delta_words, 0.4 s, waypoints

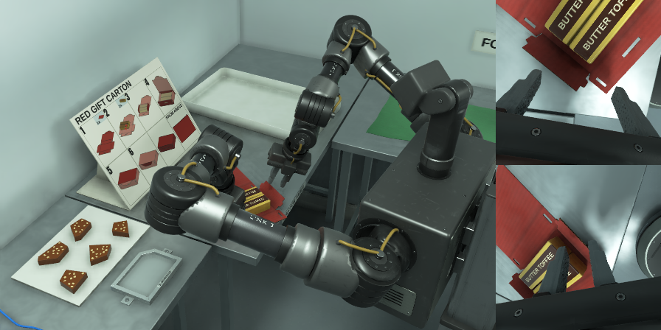R 79 958 1226, -31 93 20, 95 32 -4, 26. L -66 960 1092, 3 96 29, 84 13 -53, 90. Base. Camera 1023, 0 59 81, 100 1 0

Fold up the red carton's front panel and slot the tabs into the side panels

R right 4 down 10 near 2 tipaway 12 ccw 26 tipleft 4 L right 15 down 5 near 24 tipaway 8 ccw 16 tipright 1 B500500500
